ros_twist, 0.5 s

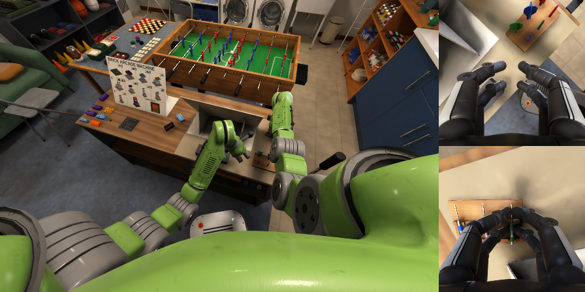R 549 -427 794, -11 -12 -99, -75 66 0, 0, tips 18 -7 147, 18 8 147, -18 10 148, -18 -11 148. L 397 -170 913, 10 -40 -91, -97 -24 0, 17, tips 18 17 146, 18 -17 146, -18 -17 146, -18 17 146. Base. Camera 99 -13 1545, 49 -8 -87, -16 -99 0

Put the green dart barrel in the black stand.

right_twist: {linear: {x: 0.000, y: 0.000, z: 0.013}, angular: {x: 0.00, y: 0.00, z: 0.00}}
right_gripper: {position: 0.000}
right_thumb: {thumb_x: 0.000, thumb_y: 0.010, thumb_z: -0.007}
right_index: {index_x: 0.000, index_y: -0.017, index_z: -0.011}
right_middle: {middle_x: 0.000, middle_y: -0.022, middle_z: -0.011}
right_ring: {ring_x: 0.000, ring_y: 0.024, ring_z: -0.011}
left_twist: {linear: {x: 0.000, y: 0.000, z: 0.000}, angular: {x: 0.00, y: 0.00, z: 0.00}}
left_gripper: {position: 0.018}
left_thumb: {thumb_x: 0.000, thumb_y: 0.000, thumb_z: 0.000}
left_index: {index_x: 0.000, index_y: 0.000, index_z: 0.000}
left_middle: {middle_x: 0.000, middle_y: 0.000, middle_z: 0.000}
left_ring: {ring_x: 0.000, ring_y: 0.000, ring_z: 0.000}
cmd_vel: {linear: {x: 0.000, y: 0.000}, angular: {z: 0.000}}
